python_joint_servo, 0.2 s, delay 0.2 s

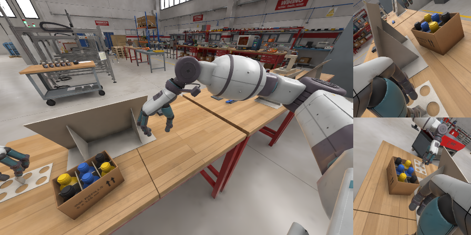R joints 115 70 -73 126 104 -65 -14, 571 -194 1035, 0 0 -100, 36 93 0, 54, tips 22 21 153, 30 95 154, 6 95 154. L joints 118 56 -90 78 127 -74 -75, 781 328 920, 0 -4 -100, 1 100 -4, 18, tips 21 -39 153, 30 -77 155, 6 -79 154. Torso joints 378. Base. Head -34 34. Camera 227 -50 1346, 68 -46 -57, -56 -83 0
right.servo_j([2.015, 1.223, -1.265, 2.202, 1.807, -1.129, -0.236])
right.gripper.move(0.054)
right.move_thumb(0.022, 0.021, 0.153)
right.move_index(0.030, 0.095, 0.154)
right.move_middle(0.006, 0.095, 0.154)
left.servo_j([2.055, 0.971, -1.567, 1.357, 2.210, -1.290, -1.308])
left.gripper.move(0.018)
left.move_thumb(0.021, -0.039, 0.153)
left.move_index(0.030, -0.077, 0.155)
left.move_middle(0.006, -0.079, 0.154)
torso.move(0.378)
base.move(0.000, 0.000, 0.000)
head.move(-0.599, 0.602)

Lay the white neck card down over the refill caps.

left.servo_j([2.032, 0.969, -1.564, 1.354, 2.204, -1.277, -1.320])
left.gripper.move(0.012)
left.move_thumb(0.022, -0.040, 0.153)
left.move_index(0.030, -0.074, 0.154)
left.move_middle(0.005, -0.077, 0.154)
